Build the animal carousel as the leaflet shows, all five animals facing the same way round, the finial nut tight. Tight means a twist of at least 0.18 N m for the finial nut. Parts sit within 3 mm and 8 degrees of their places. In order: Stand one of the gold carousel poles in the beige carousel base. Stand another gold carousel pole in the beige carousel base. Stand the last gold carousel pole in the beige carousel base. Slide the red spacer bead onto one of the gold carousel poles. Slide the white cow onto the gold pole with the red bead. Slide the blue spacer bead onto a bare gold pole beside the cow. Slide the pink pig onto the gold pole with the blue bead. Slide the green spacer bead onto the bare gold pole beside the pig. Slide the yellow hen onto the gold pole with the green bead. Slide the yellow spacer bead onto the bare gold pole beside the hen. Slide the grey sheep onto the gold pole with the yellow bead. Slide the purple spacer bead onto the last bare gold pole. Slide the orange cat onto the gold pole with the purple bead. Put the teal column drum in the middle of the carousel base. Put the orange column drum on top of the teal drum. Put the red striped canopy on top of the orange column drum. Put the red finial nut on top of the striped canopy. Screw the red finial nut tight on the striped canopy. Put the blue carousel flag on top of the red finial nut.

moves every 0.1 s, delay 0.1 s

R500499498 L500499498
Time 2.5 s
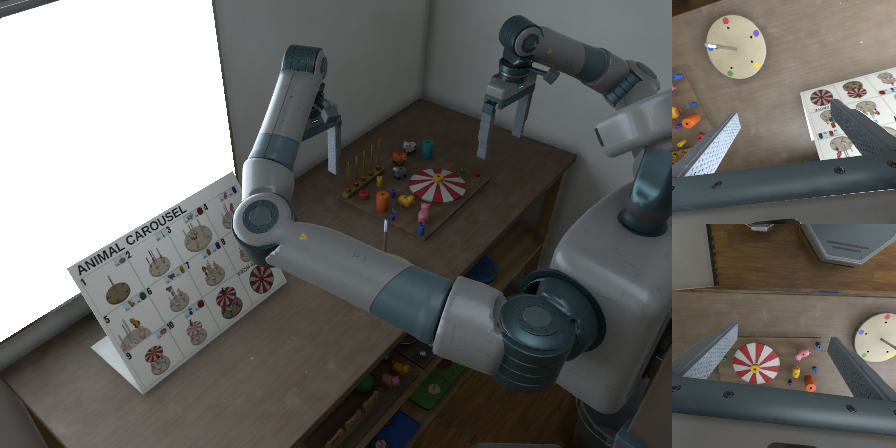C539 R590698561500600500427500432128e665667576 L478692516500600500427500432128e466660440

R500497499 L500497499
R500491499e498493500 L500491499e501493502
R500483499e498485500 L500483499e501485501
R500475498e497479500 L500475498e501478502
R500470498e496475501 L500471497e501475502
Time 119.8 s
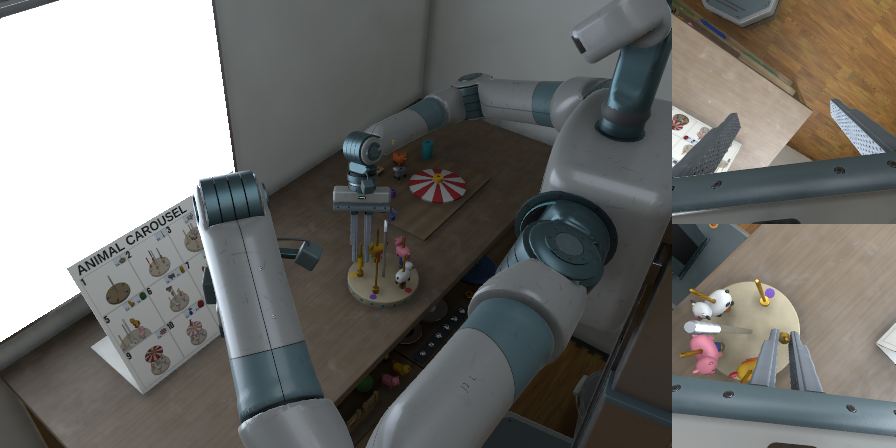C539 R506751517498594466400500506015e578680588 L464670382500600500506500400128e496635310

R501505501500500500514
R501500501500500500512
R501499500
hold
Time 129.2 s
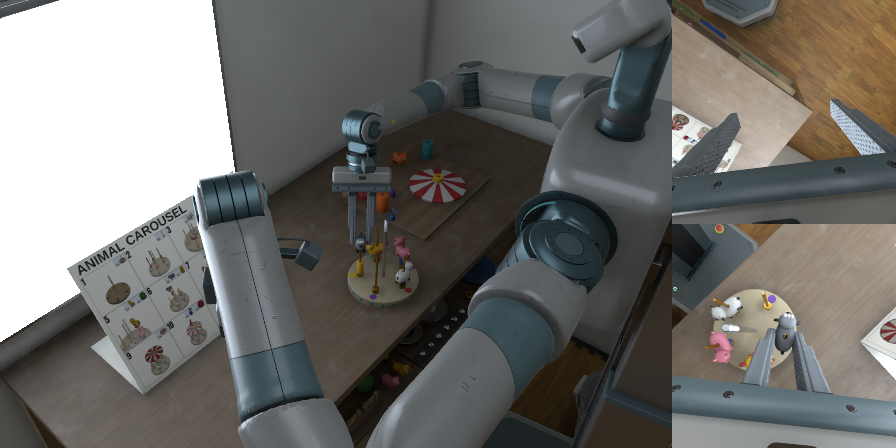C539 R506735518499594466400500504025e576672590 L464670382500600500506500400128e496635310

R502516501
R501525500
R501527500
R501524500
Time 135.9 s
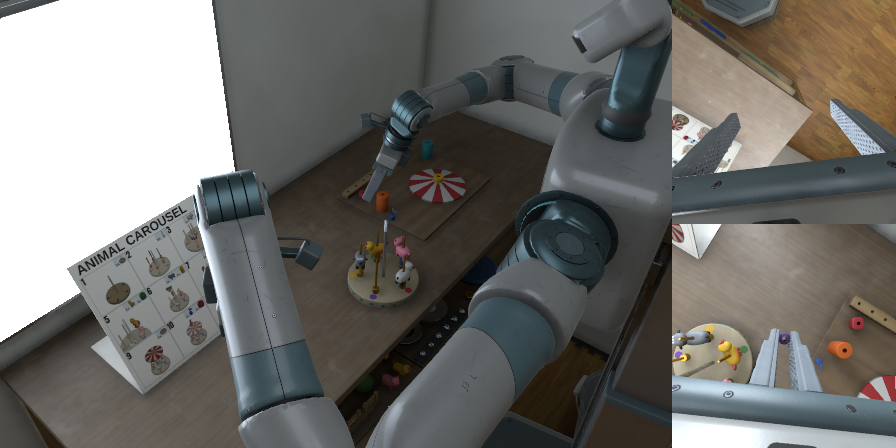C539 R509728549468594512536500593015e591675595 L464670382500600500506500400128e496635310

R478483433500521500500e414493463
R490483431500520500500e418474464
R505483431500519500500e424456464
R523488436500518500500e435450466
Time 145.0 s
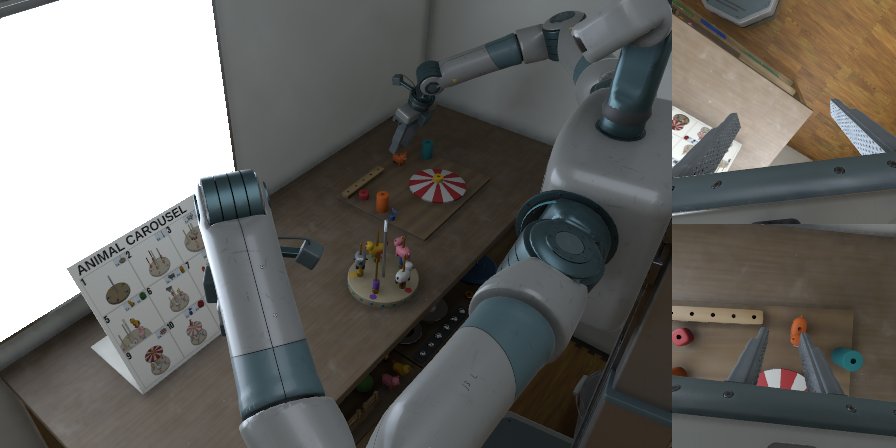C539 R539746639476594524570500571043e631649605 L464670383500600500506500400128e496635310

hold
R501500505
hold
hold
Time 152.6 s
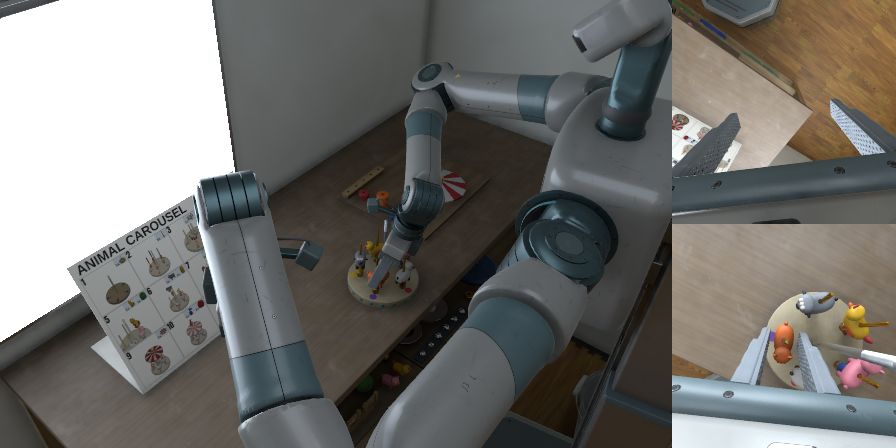C539 R515750503468594513538500593037e553667575 L464670382500600500506500400128e496635310

R501497500500500500500
R501488500
R500475501
R499456501e494468504
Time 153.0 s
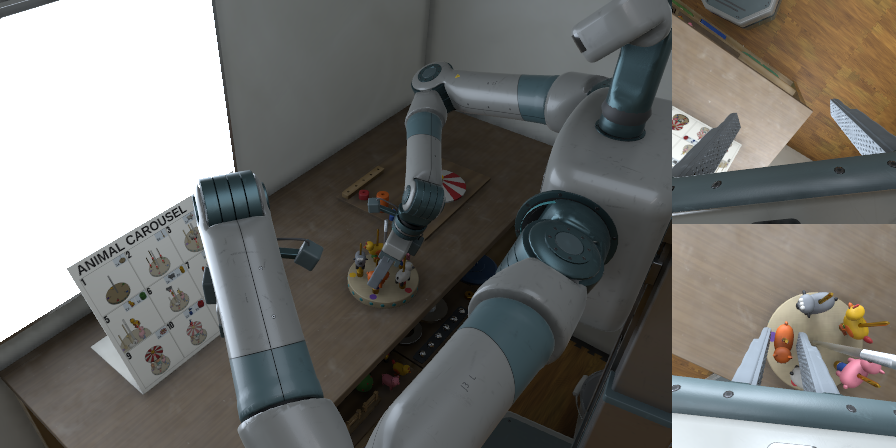C539 R515748503468594513538500593037e552665576 L464670382500600500506500400128e496635310

R500441500e492455504
R501428500e493445504
R503424503e500444508
R508426516500499499500e515443517 Le499501501
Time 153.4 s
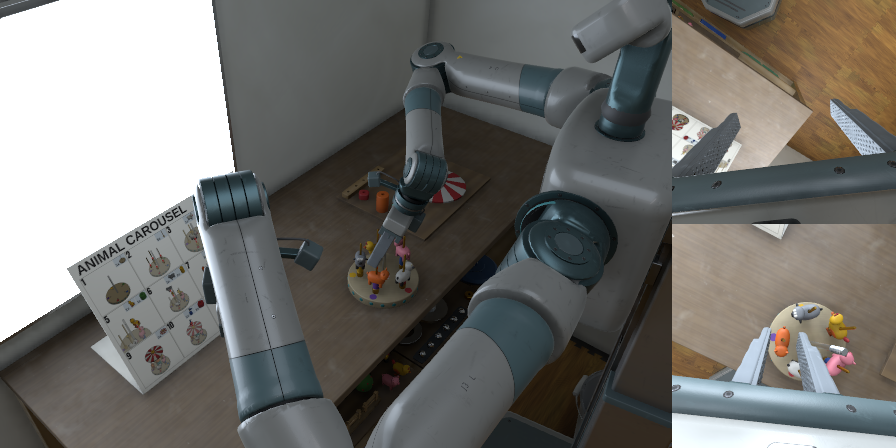C539 R514727503468594513538500593037e551647577 L464670382500600500506500400128e496635310

R513435530500498499500e534447528
R518459550500497499500
R522484564500496499500
R525505572500496499500e588505548
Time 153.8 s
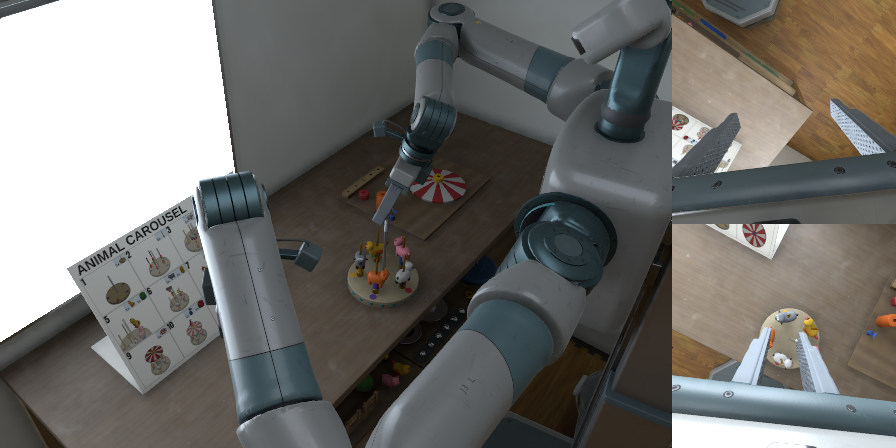C539 R518707515468594512535500594037e568634591 L464670382500600500506500400128e496635311

R525514573500495500500e593510541
R525519572500495500500e593513531
R525521571500495500505e593514523
R525523570500496500500e588514515
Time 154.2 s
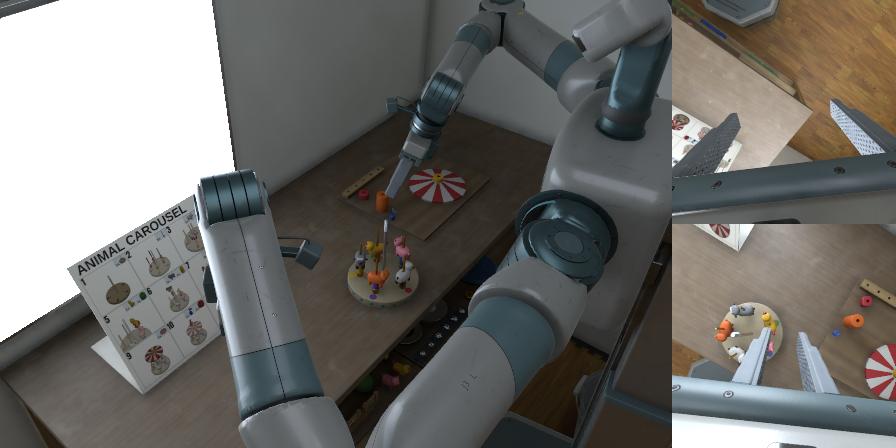C539 R527712542468594510529500596037e602638604 L464670382500600500506500400128e496635310

R524523570500496500500e581511508
R524523571500496500500e573509501
R524523571501495500500e567506498
R525522570501495500500
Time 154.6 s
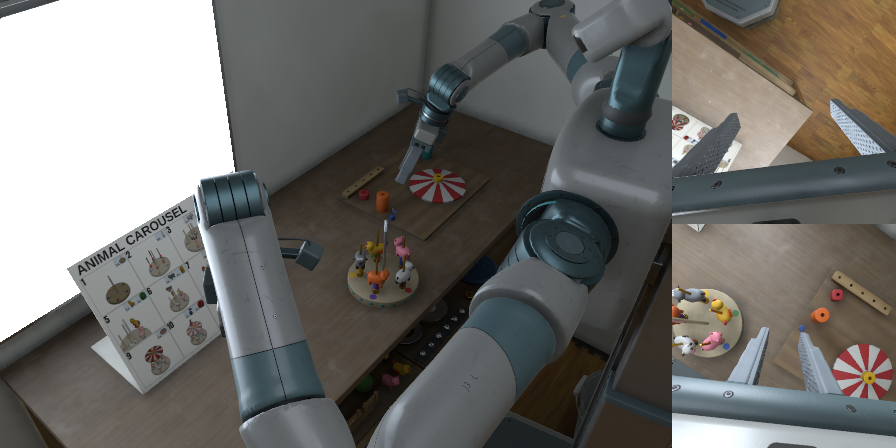C539 R535720567468595507524501597042e631641605 L464670382500600500506500400128e496635310

R526521569501495500503
R525521570500496500500
R524520571500496500505
R524521571501495499500
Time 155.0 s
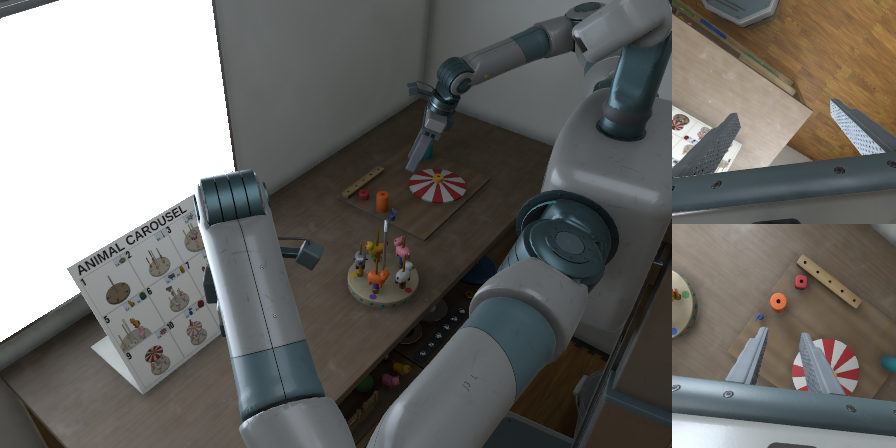C539 R544729592468595505518501598048e648643603 L464670382500600500506500400128e496635310

R525522570501495499500
R526523570501495500500
R527523571501496500503e504503499
R526522571501496500500e496503501
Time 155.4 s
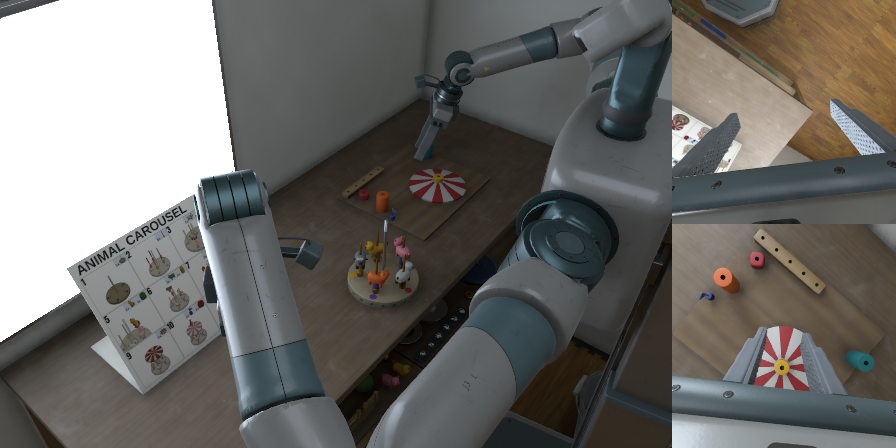C539 R552737618469595503512501599051e653645601 L464670383500600500506500400128e496635310

R524521569501496500500e489503503
R520518562501496500500
R516515552501496499500
R512510539
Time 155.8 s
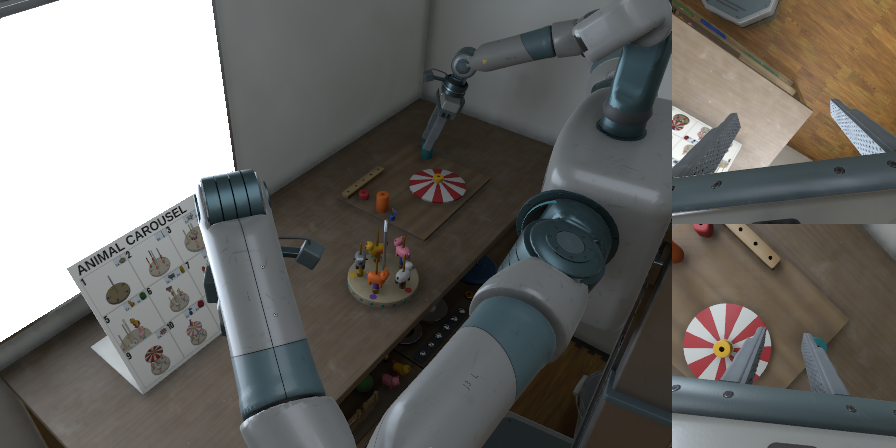C539 R560745642469595501507501600051e648647603 L464670383500600500506500400128e496635310

R508506526501498500500
R505503514
hold
hold
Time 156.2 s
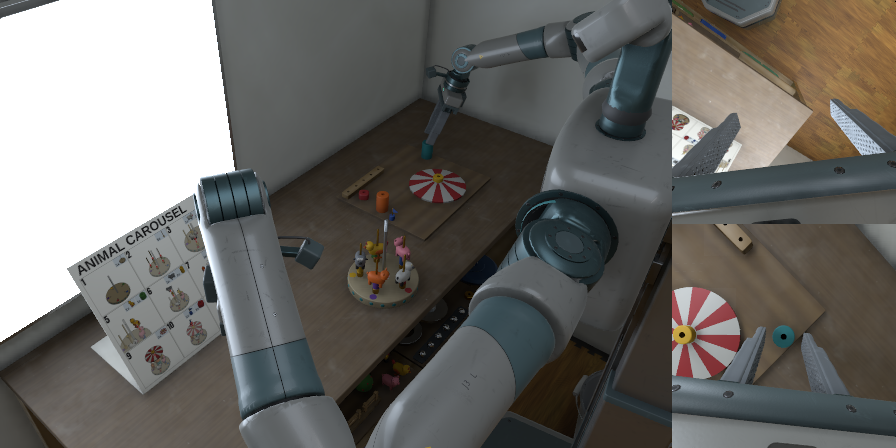C539 R563747652469595501504501600051e645648603 L464670383500600500506500400128e496635310

hold
hold
hold
R500498498
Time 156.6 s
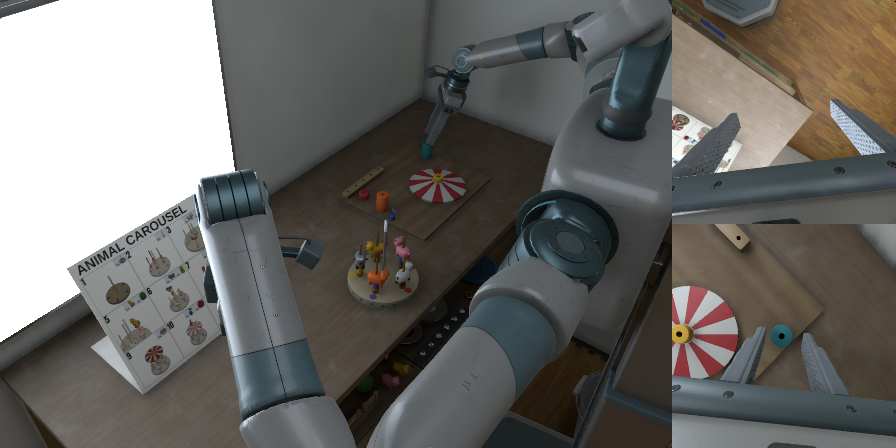C539 R563747652469595501504500600051e645648603 L464670383500600500506500400128e496635310

R500498497
hold
R500499499
hold
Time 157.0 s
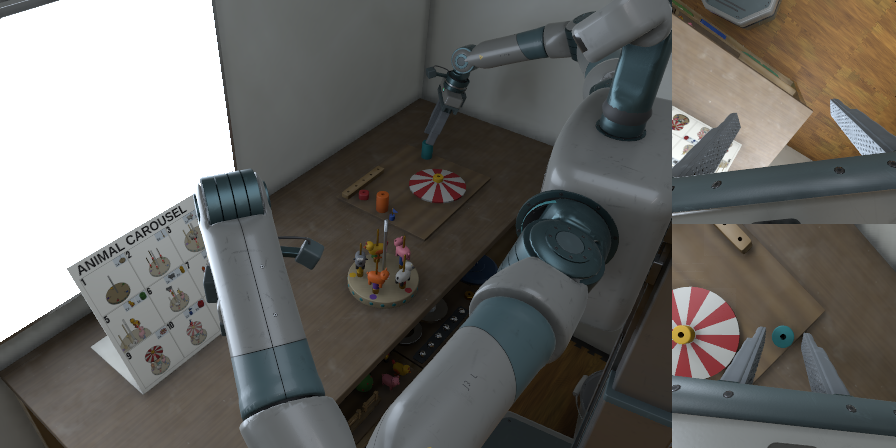C539 R563747651469595501504500600051e645648603 L464670383500600500506500400128e496635310

hold
hold
R501507498
R501514497
R500518497
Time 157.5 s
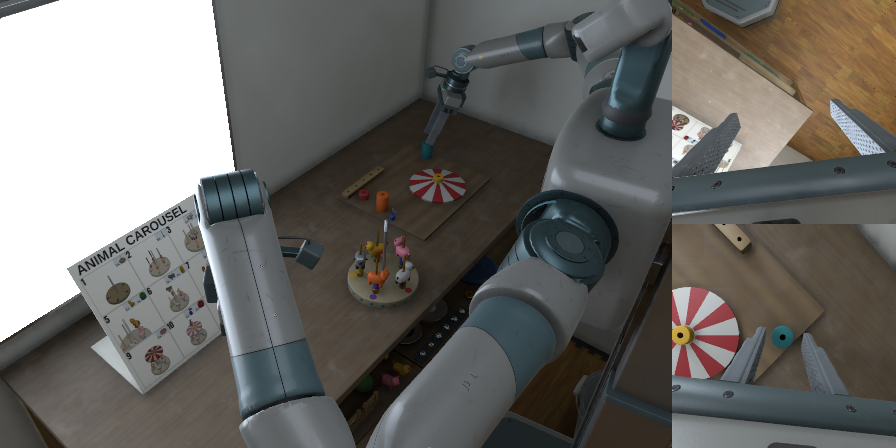C539 R563749651469595501504500600051e645649603 L464670383500600500506500400128e496635310

R499516498
R500510498
R501504499501500500473
hold
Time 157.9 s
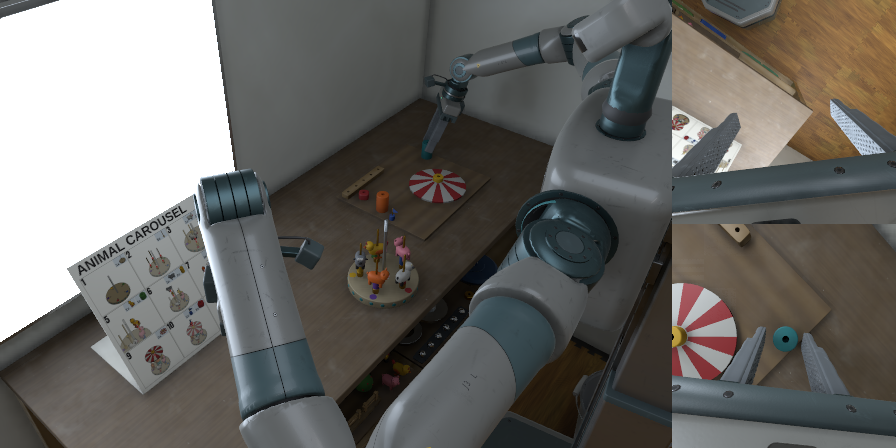C539 R562754651469595501504500600051e643651603 L464670383500600500506500400128e496635310

hold
hold
R500498499
R500489497
R498479491500499500500
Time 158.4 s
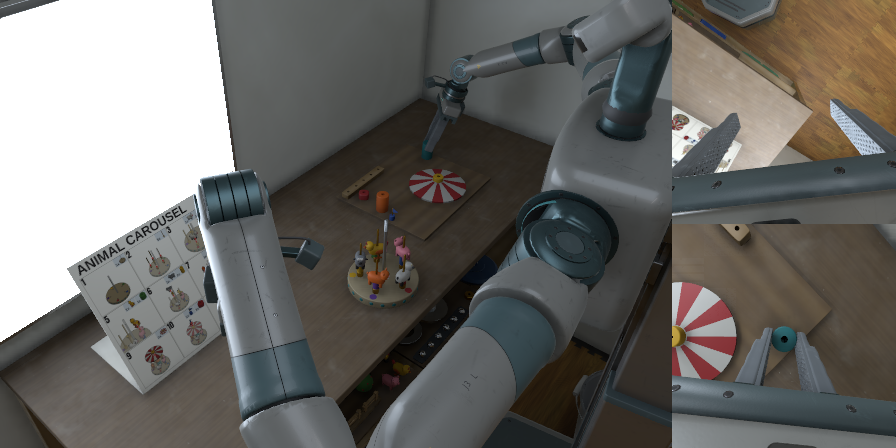C539 R562754651469595502504500600033e644650603 L464670383500600500506500400128e496635310

R493473473500497500500
R487473455500495500500
R481474440500493500500
R478474433499492500500
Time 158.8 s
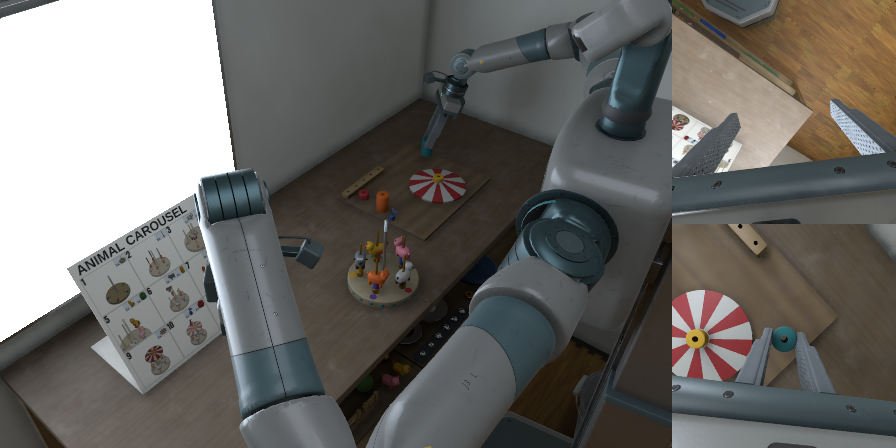C539 R559746640469595501501499600033e650647602 L464670383500600500506500400128e496635310

R476474430499492500500e503491500
R477473429499492500500e499490501
R478474429499492500500
R479475429499492500500
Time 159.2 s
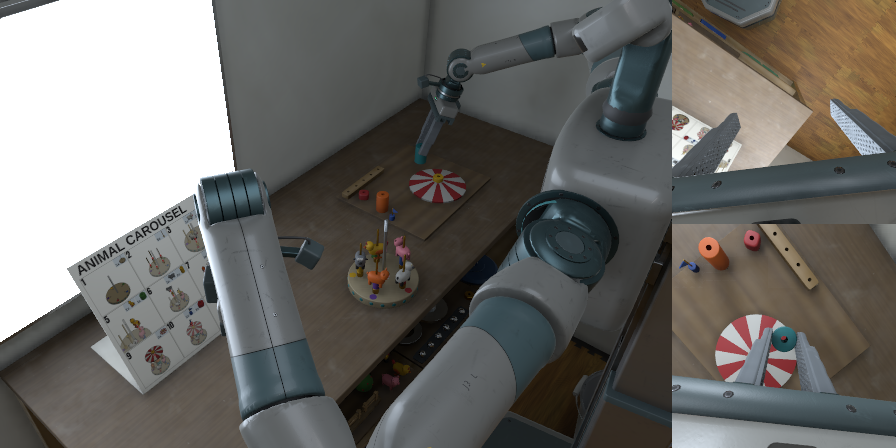C539 R551736615469595498491499600033e651644602 L464670383500600500506500400128e496635310

R479476428499492500500
R478474428499492500500
R478473428499492500500
R479473428499492500500e467493507
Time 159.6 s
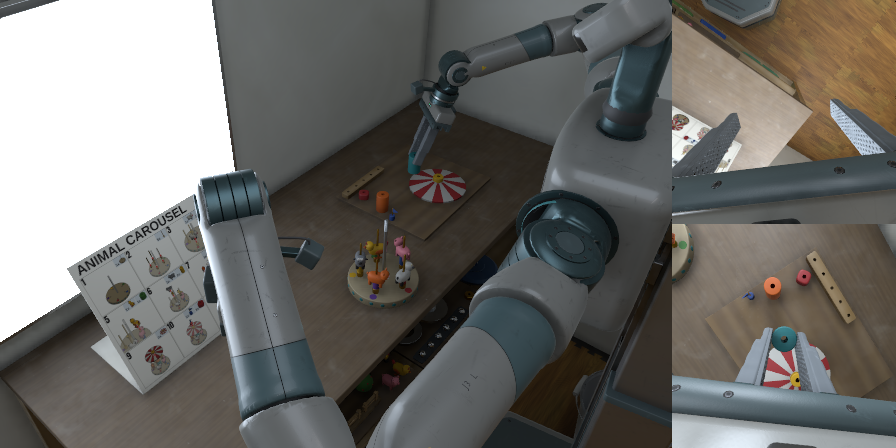C539 R543728590470595495481499598033e644642604 L464670382500600500506500400128e496635310

R480473429499492500500e461491505
R480473430499492500500e454489505
R478474430499492500500e446488504
R477475429499492500500e440489502
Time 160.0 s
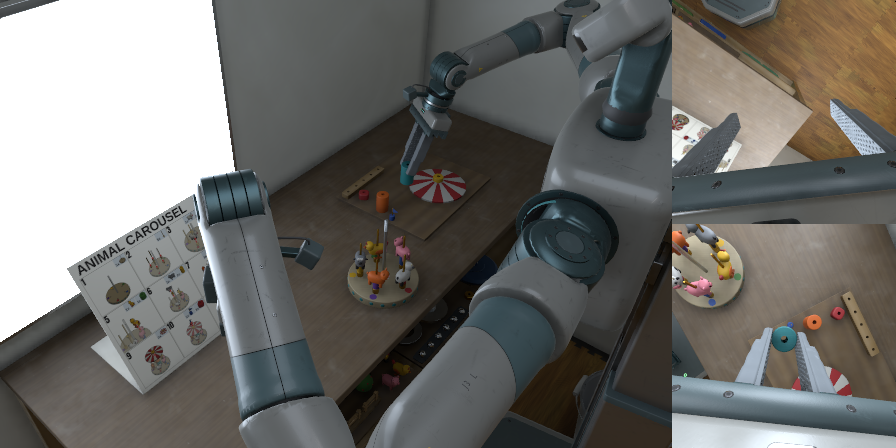C539 R535718564471595492472499596033e629639605 L464670382500600500506500400128e496635310

R478475429499492500500e436487499
R480475430499492500500e434486495
R482474431500492500500e430484490
R482475434500492500500e431482486
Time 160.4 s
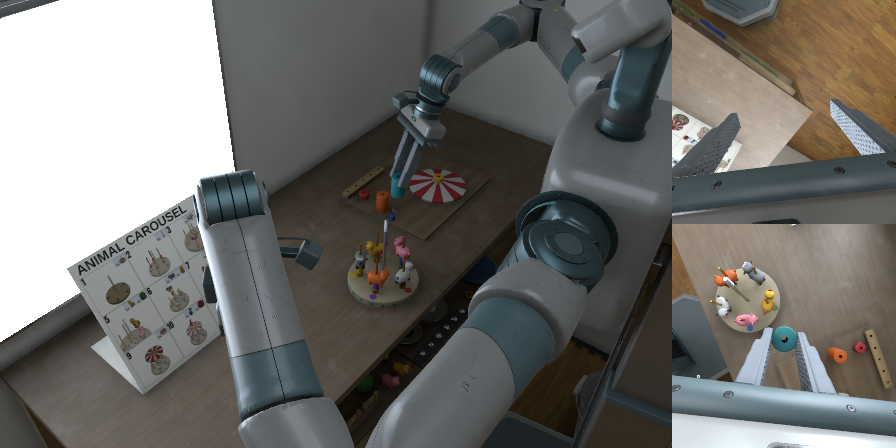C539 R527709539472595489463500593033e605634604 L464670382500600500506500400128e496635310

R482479441500493500500e435485483
R484486450499494501500e446489482
R489498466e463498487
R495508482e480506493
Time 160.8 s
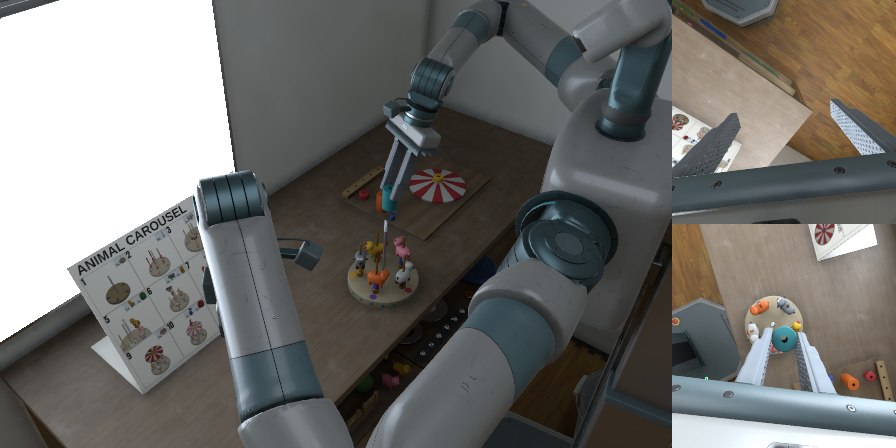C539 R521703518473595487455499589033e584629598 L464670382500600500506500400128e496635310

R500510493499499500500e492508498
hold
hold
hold
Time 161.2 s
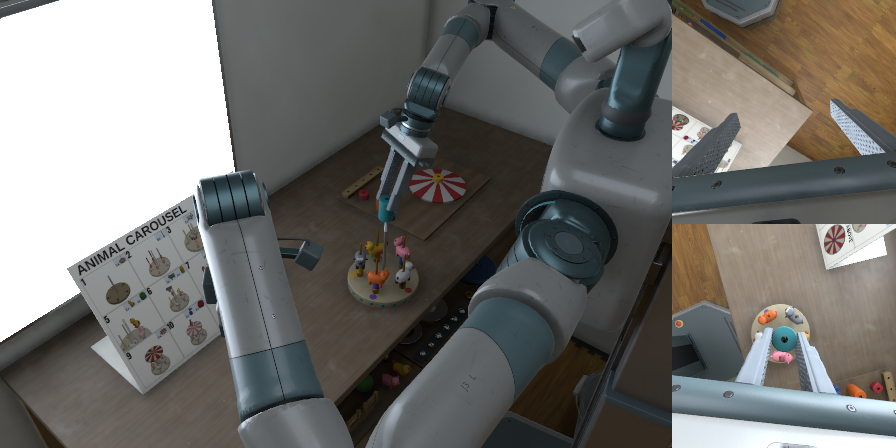C539 R520706515473595486454500589033e582631597 L464670382500600500506500400128e496635310

R501499500
hold
hold
R502499502
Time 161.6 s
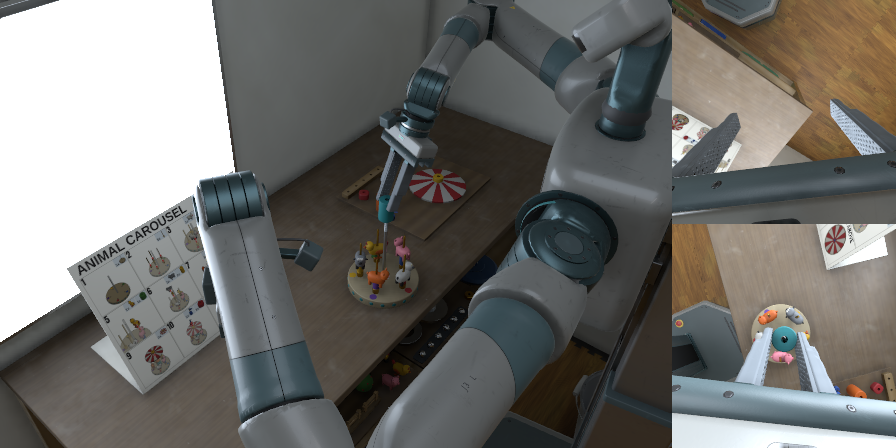C539 R520706515473595486454500589033e582631597 L464670382500600500506500400128e496635310

R503499502
hold
R502499501
hold
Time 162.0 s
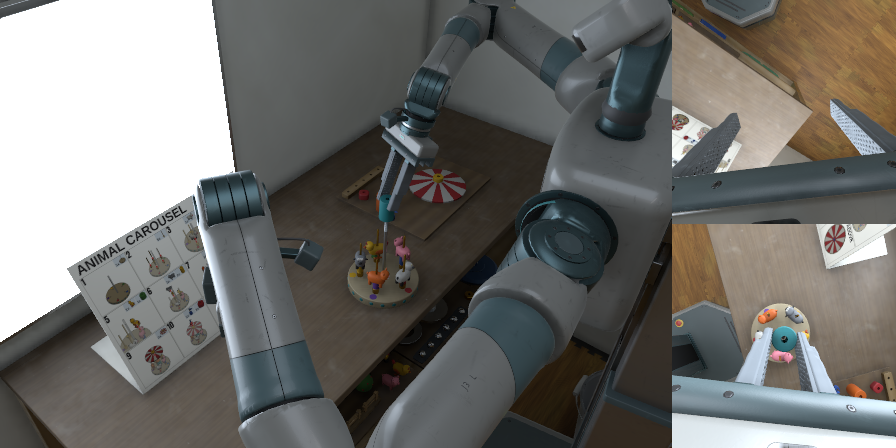C539 R520706516473595486454500589033e582631597 L464670382500600500506500400128e496635310

hold
R502500500
R502502500
R502504500
R501504500
R501503500
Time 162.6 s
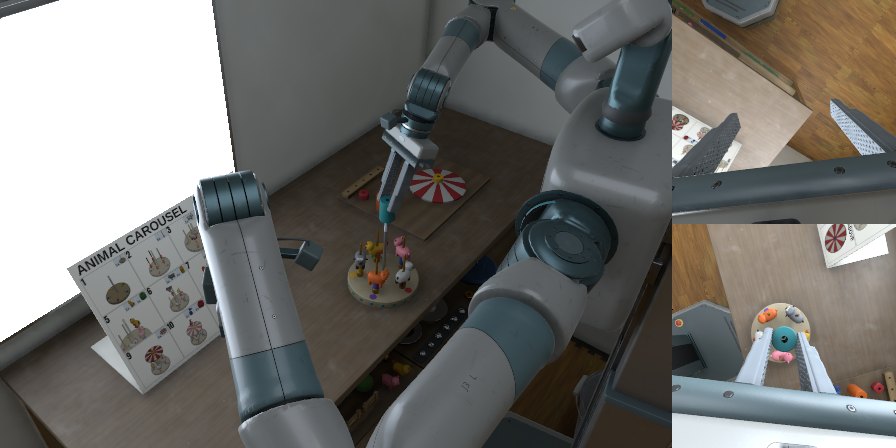C539 R520707516473595486454500589033e582632597 L464670382500600500506500400128e496635310

R501503500
R501504501
R501504501
R501504501
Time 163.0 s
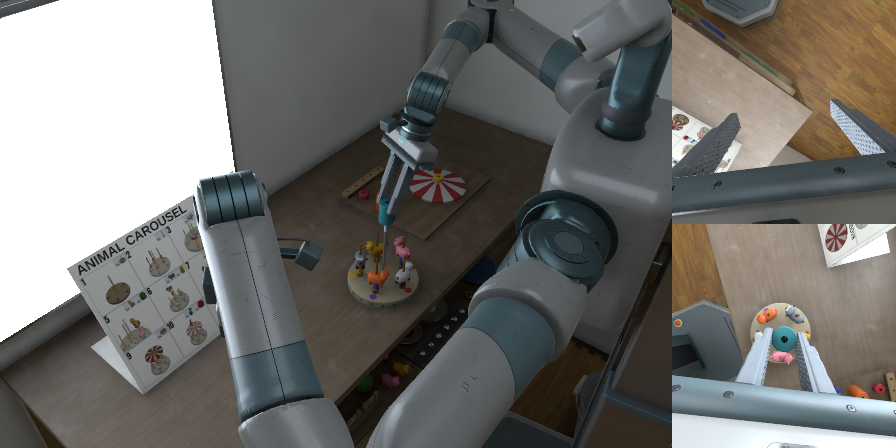C539 R520709516473595486454500589033e582633597 L464670382500600500506500400128e496635310

hold
hold
hold
R501509500
R502519500
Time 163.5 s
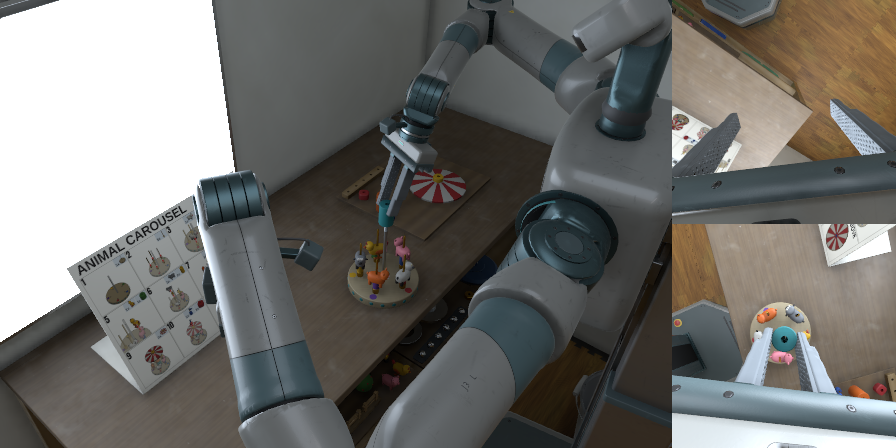C539 R520709516473595486454500589033e582634597 L464670382500600500506500400128e496635310

R502530500e497521499
R501534501e497522499 Le496503502
R501536501e497524498
R501536500e498527498
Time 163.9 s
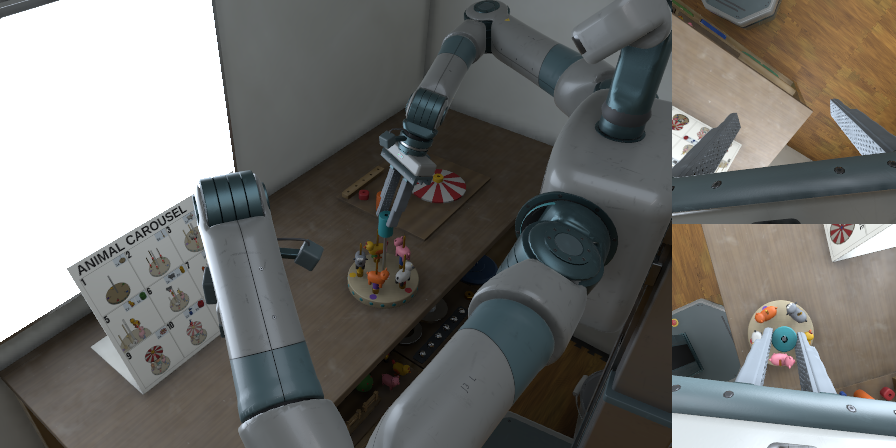C539 R520720516473595486454500589033e581642597 L464670382500600500506500400128e496636311

R501536500e498528497
R501537500e498526497
R501536500
R502535500
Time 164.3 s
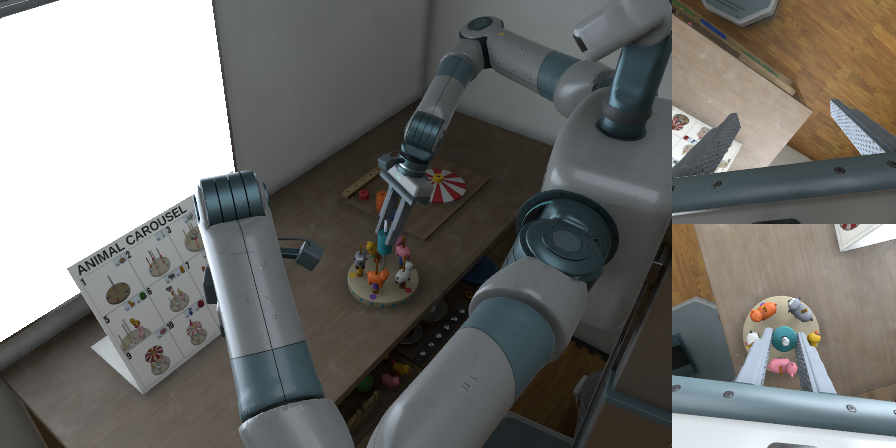C539 R520734516473595486454500589033e581652596 L464670382500600500506500400128e496635311

R502535500
R502534500
R501529500e500520496
R502522501e500513497
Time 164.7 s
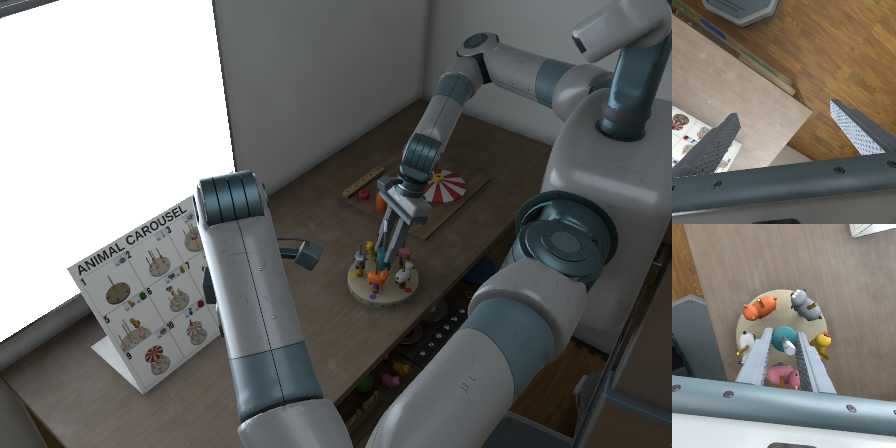C539 R520747516473595486454500589033e581661595 L464670382500600500506500400128e496635311

R502513501
R501506500500500500515
R501502500500500500512
R501501500
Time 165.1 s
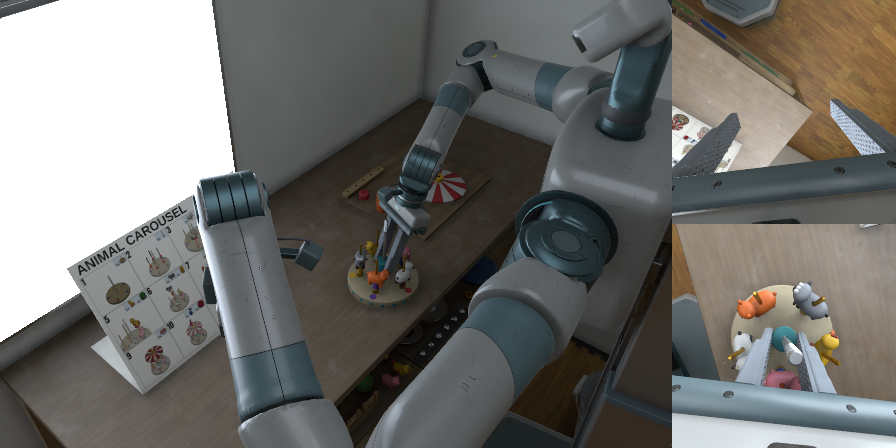C539 R520751516473595486454500589048e581663595 L464670382500600500506500400128e496635310

hold
R502497501
R501487501
R501473501
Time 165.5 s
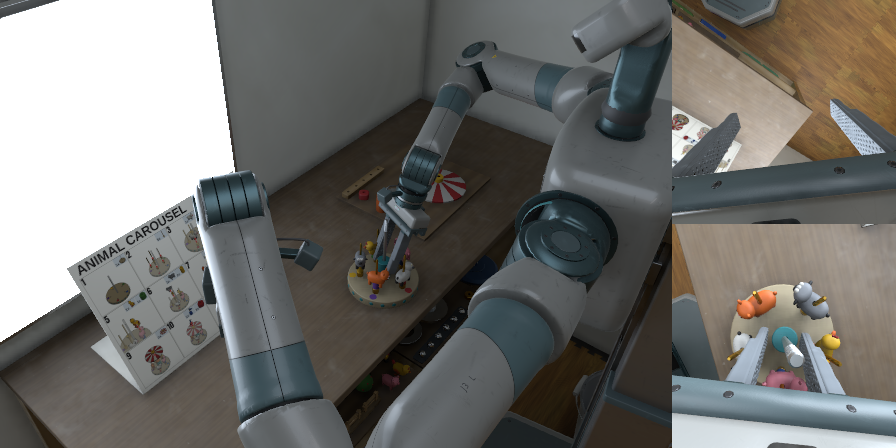C539 R520751516473595486454500589045e581662595 L464670382500600500506500400128e496635311

R501454501e499469505
R504441503e502457507
R512440514
R521450527
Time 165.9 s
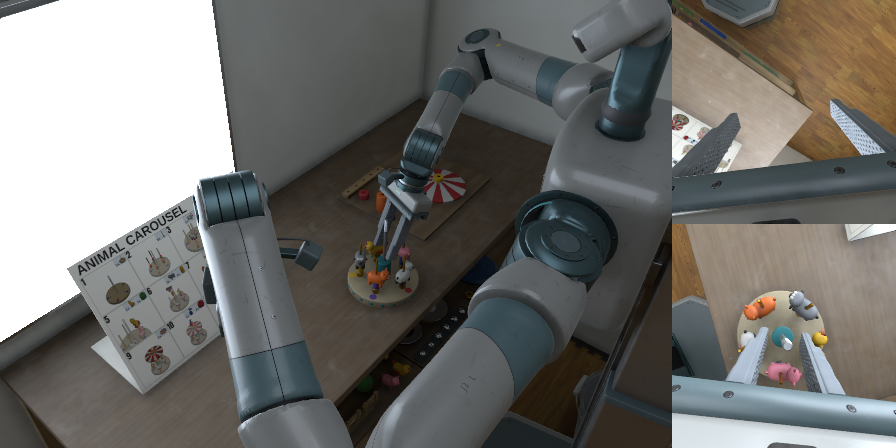C539 R521735517472595486454500589045e583649598 L464670382500600500506500400128e496635310

R530477543
R532501556500500500505e572494518
R522520564e567502513
R508526569e553503507
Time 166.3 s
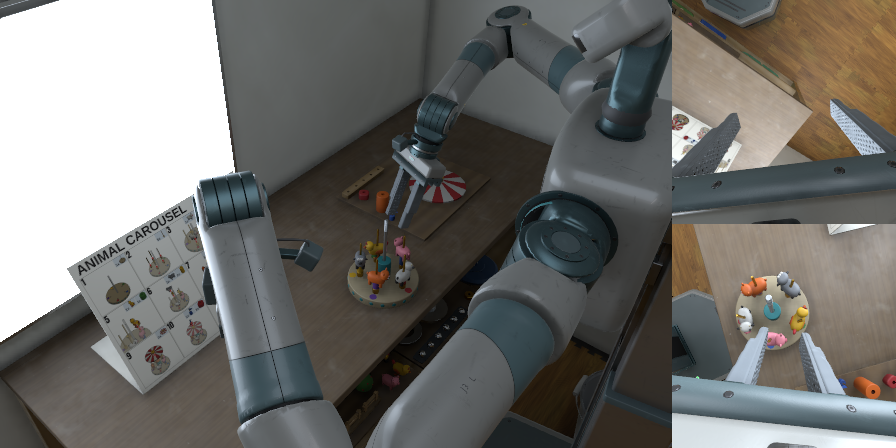C539 R530728533472595486454500589050e607644604 L464670382500600500506500400128e496635311

R496527571e539502504
R491526572
R489525572
R489525570501500500504
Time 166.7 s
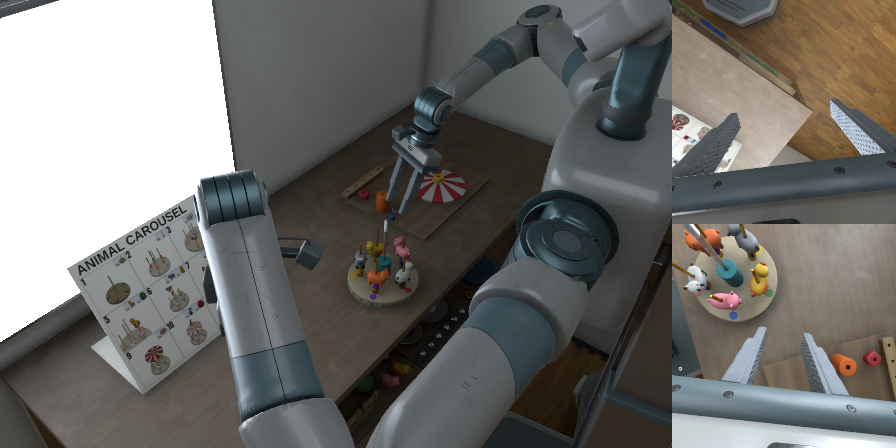C539 R528737558473595485454501589050e619646605 L464670382500600500506500400128e496635310

R490522563
R492518553
R494512539501500501497
R496507527
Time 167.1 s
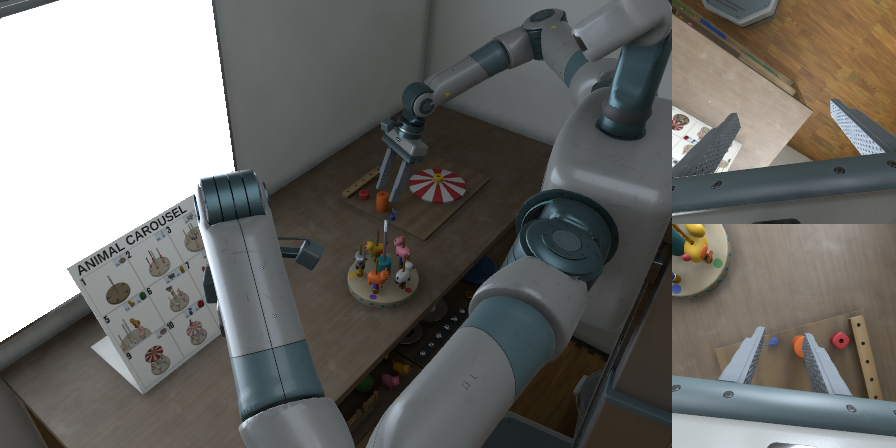C539 R525745580473595485454501589052e620648605 L464670382500600500506500400128e496635310

R498504514
R500501506
hold
hold
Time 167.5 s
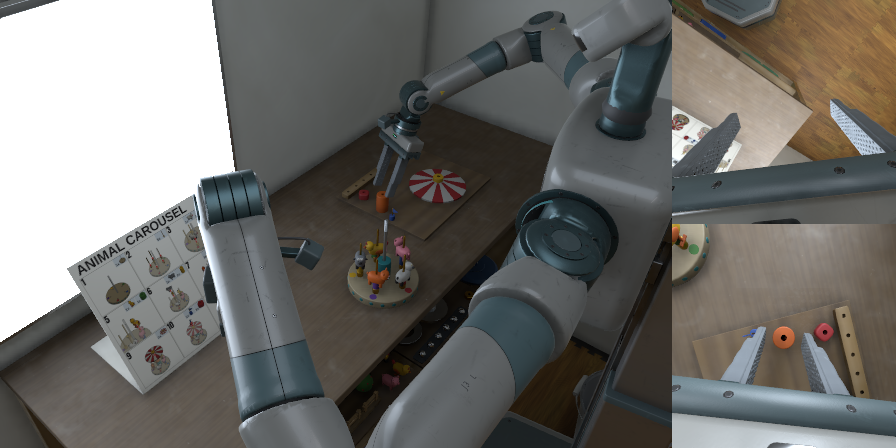C539 R524747585472595486454500589051e620649605 L464670382500600500506500400128e496635310

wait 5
R500499499
hold
hold
hold
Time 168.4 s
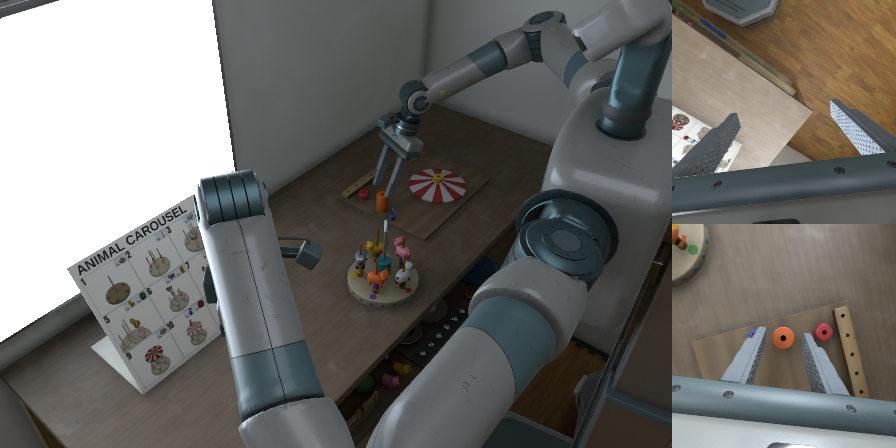C539 R524747585472595486454500589051e620649605 L464670382500600500506500400128e496635310

R502508500
R502516500e494503500
R502520500e492506499 Le500499502
R501517500
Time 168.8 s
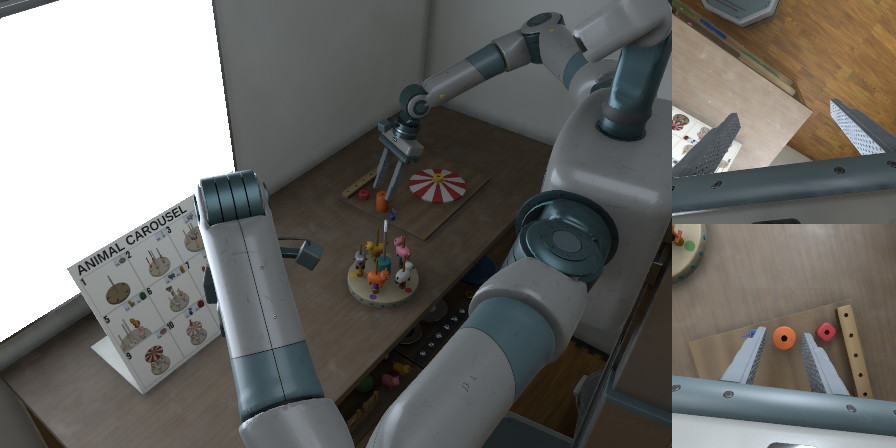C539 R524752585472595486454500589051e618650605 L464671382500600500506500400128e496636311

R501510499
R502505500500500500473
hold
R501499500
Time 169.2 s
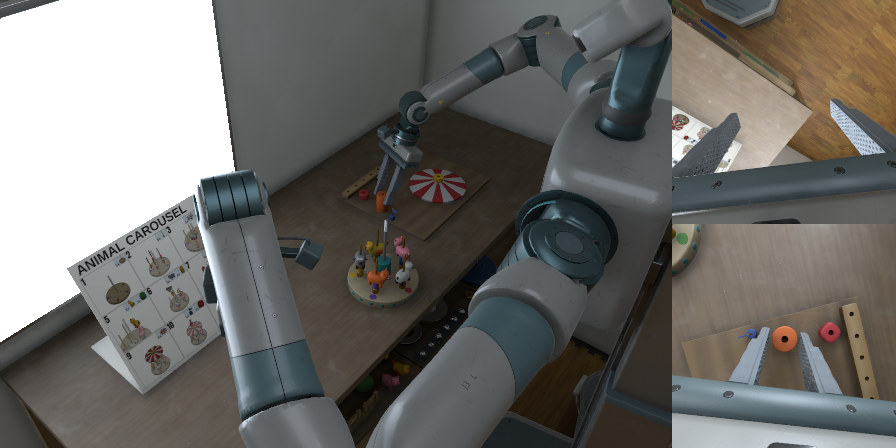C539 R524754585472595486454500589032e618651605 L464670382500600500506500400128e496635310

hold
R501497500
R501489499
R501477497
R500463488500499500500
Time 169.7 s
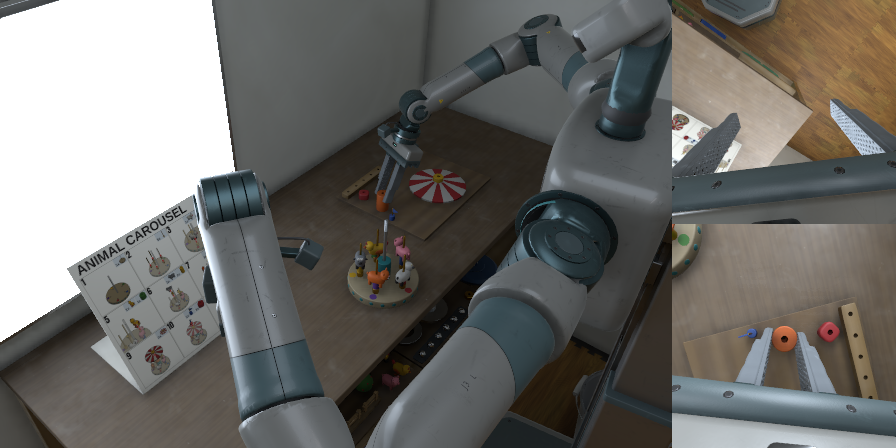C539 R524751585472595486454500589032e619650605 L464670382500600500506500400128e496635310

R499453477500497500500
R499452462500496500500
R498455450500494500500e489483500
R497459441499494500500e482482500
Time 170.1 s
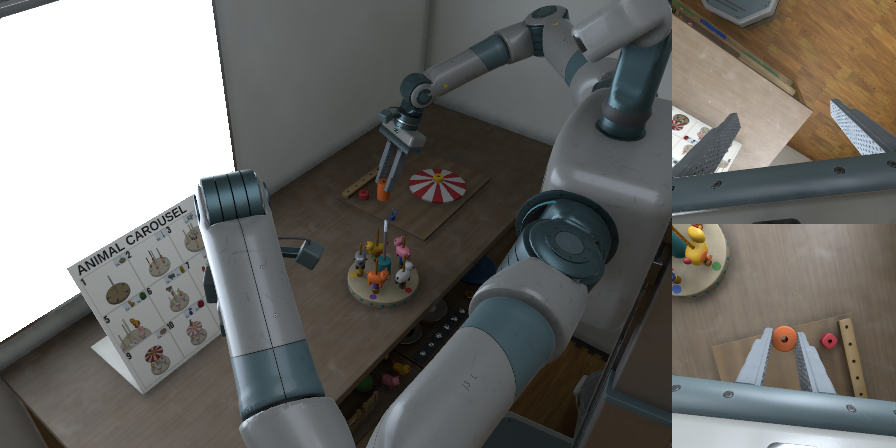C539 R523735573473595485450499587032e620644606 L464670382500600500506500400128e496635310

R497461437499493499500
R497463435499493499500
R498463436499493500500
R498463436499493500500e463483494
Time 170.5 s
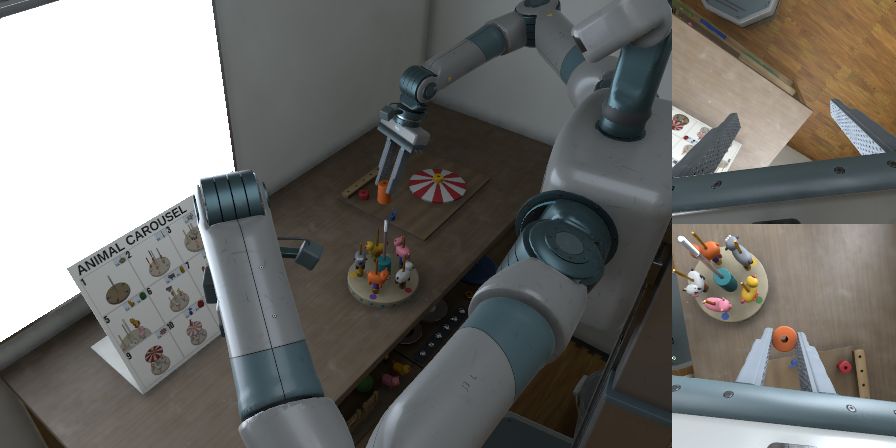C539 R522721550475595483443500582032e610638605 L464670382500600500506500400128e496635310

R497463436499493500500e458479492
R496464437500493500500e453477489
R496465439500494500500e453476487
R498470446499494500500
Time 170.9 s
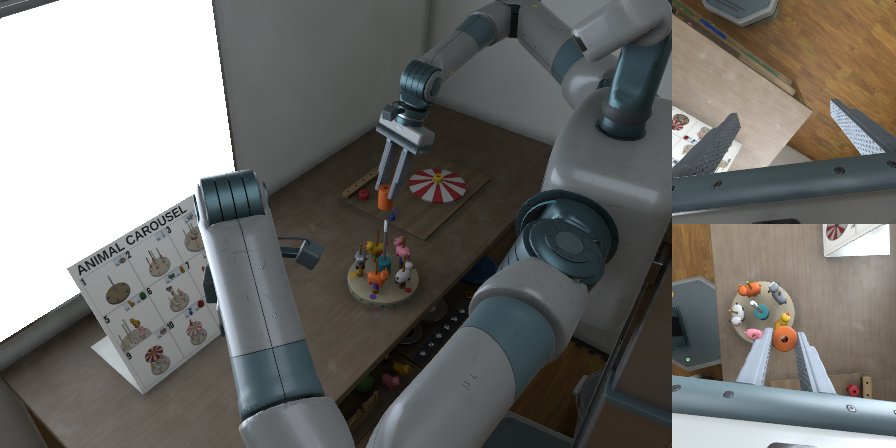C539 R520709528476595481437499577032e595630601 L464670382500600500506500400128e496635310

R500478456499495500500
R500492471
R501504485
R501507495499499500500
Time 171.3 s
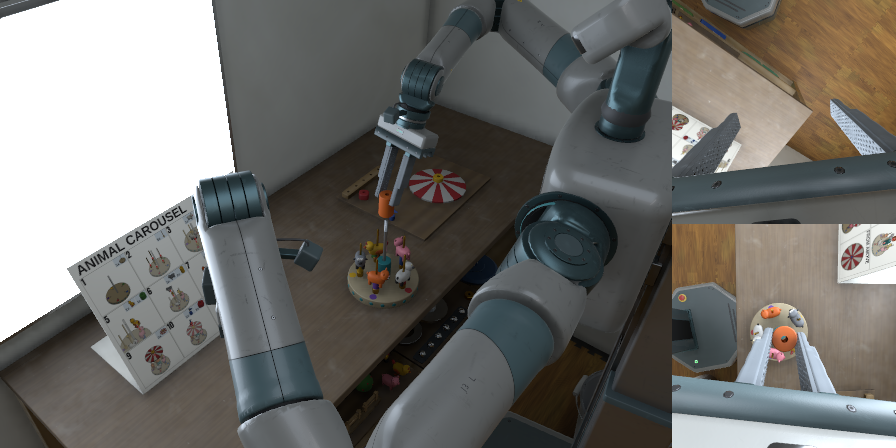C539 R520704515477595480433500575032e584627598 L464670382500600500506500400128e496635310

hold
hold
hold
hold
